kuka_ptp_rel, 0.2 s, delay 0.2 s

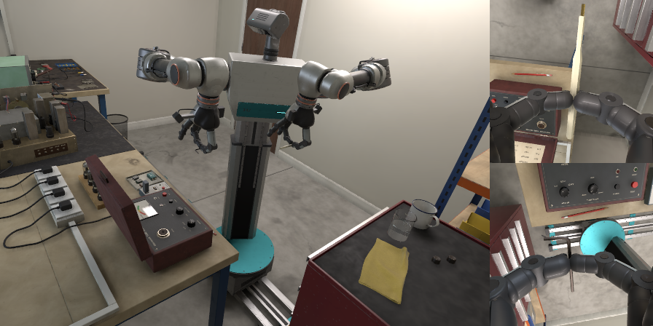R joints 109 36 -98 64 -78 106 -4, 623 -292 1244, -11 -6 -99, -85 -52 12, 0, tips 0 -10 129, 23 82 143, 0 5 130, -23 87 141. L joints 114 10 -107 66 -57 90 84, 567 0 1244, -10 -7 -99, 84 52 -12, 0, tips 0 11 129, 23 -82 143, 0 -6 130, -23 -85 142. Torso joints 800. Base. Camera 1474 -315 1682, -86 16 -48, 12 99 11

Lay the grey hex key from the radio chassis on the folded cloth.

R: PTP_REL {A1 0.06, A2 0.27, A3 0.04, A4 0.35, A5 0.02, A6 -0.01, A7 0.10}
R: GRIP(0.2)
L: PTP_REL {A1 0.10, A2 -0.06, A3 0.03, A4 0.17, A5 0.01, A6 -0.03, A7 0.22}
L: GRIP(0.2)
SET_base({forward 48.7, left 26.4, turn_left 3.32})
